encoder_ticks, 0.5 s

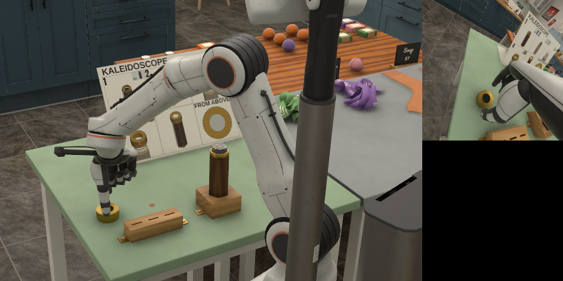R joints -12 22 110 -64 42 82, 666 36 59, 0 0 -100, 77 -64 0, 51, tips 21 17 177, 21 116 178, 9 62 105, -14 57 94, -30 55 85. Torso joints 519. Camera -621 920 1043, 63 -62 -47, -69 -72 2
1911,2296,3297,1319,2526,2981,51,21,17,177,21,116,178,9,62,105,-14,57,94,-30,55,85,519

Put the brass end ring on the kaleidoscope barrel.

1912,2301,3301,1310,2520,2995,48,21,20,177,21,114,178,9,62,105,-14,57,93,-30,55,85,519
